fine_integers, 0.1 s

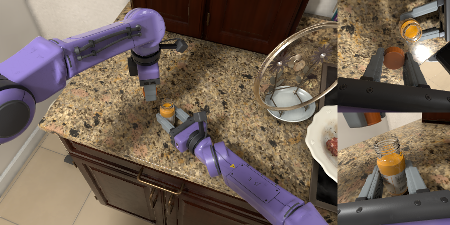R 629 40 43, 52 84 -17, 85 -53 0, 42. L 632 91 130, 0 0 -100, -87 -48 0, 38. Camera 176 -140 748, 54 21 -82, 35 -94 -1
62907,3997,4317,-17645,-9798,-14820,4219,63247,9098,12966,27055,-15937,-2,3778

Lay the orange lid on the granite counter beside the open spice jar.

62931,4025,4310,-17641,-9806,-14818,3228,63307,13209,8648,27055,-15945,-31,0
